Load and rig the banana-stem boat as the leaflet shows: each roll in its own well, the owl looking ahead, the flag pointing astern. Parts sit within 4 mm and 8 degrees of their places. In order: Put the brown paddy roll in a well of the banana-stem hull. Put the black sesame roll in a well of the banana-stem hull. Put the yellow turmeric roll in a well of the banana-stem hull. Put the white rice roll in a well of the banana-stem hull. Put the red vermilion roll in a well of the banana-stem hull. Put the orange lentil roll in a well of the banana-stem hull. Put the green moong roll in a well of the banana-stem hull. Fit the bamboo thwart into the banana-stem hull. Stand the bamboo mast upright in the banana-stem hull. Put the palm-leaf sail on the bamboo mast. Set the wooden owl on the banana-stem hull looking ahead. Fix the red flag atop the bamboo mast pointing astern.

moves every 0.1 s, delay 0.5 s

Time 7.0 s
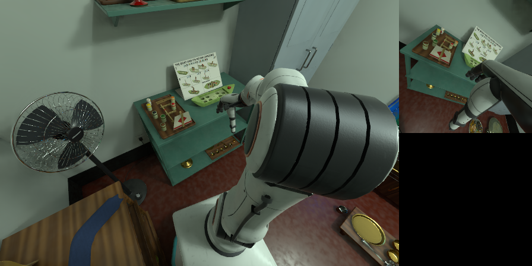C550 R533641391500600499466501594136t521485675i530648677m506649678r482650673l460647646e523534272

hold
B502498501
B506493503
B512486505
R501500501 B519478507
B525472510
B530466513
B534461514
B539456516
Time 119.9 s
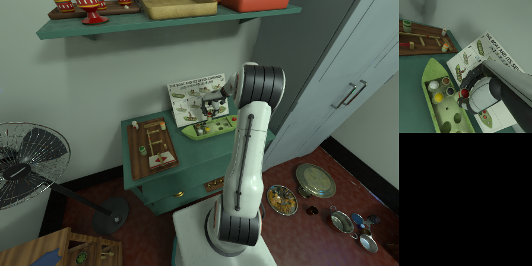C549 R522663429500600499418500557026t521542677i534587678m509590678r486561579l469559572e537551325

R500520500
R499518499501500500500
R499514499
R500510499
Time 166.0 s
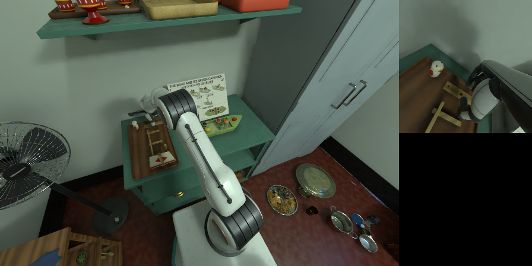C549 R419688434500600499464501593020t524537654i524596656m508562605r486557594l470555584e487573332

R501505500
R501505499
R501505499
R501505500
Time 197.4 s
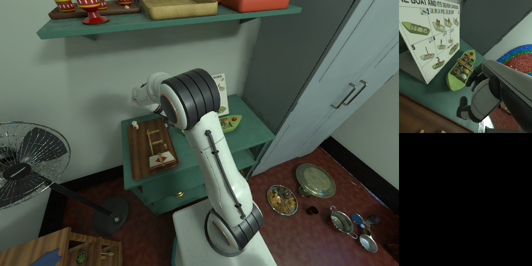C549 R469660397500600501593500537020t524538654i524596657m509562605r486557594l470555584e499547309

R465512484
R467512486
R471511488
R475509488
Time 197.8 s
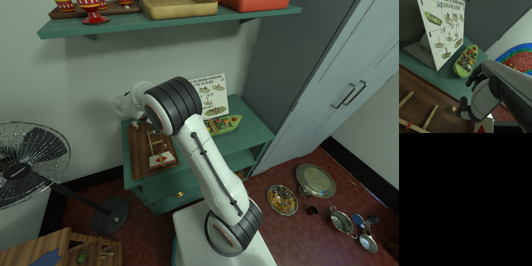C549 R450666389500600501593499537020t524538654i524596657m509562605r486557594l470555584e487553310

R479508490
R483508492
R490504496
hold
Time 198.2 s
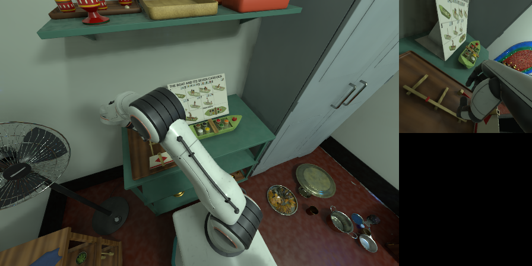C549 R437671384500600501593499537020t524538654i524596657m509562605r486557594l470555584e480558310

hold
hold
hold
hold
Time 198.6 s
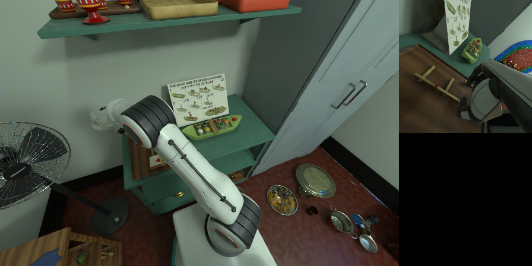C549 R427675380500600501593500537020t524538654i524596657m509562605r486557594l470555584e474564310

hold
R502499500
hold
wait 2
Rt500499501i500501502m500500501
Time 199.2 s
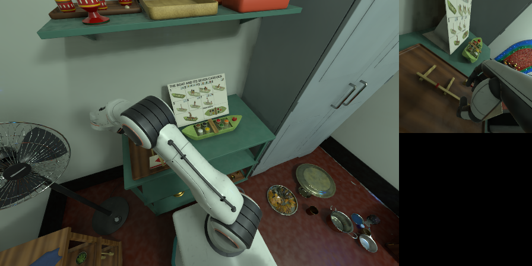C549 R427675380499600501593500537020t524538654i524596657m509562605r486557594l470555584e474563310

Rt501492511i499512513m499501516
Rt500473521i501532521m498513545
Rt501461520i506544516m498554565
Rt498458508i509535505m499582551
Rt497474500i507516499m501570523
Rt498488498i505505499m502532502
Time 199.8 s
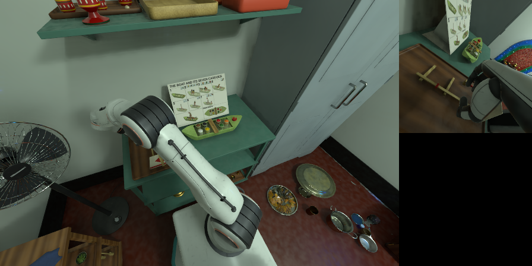C549 R428675380499600501593500537021t524537655i524597659m509562606r486557594l470555584e474563310

Rt499497499m502510499
hold
Ri500501500
R501500499t500508501i500494500m500492500
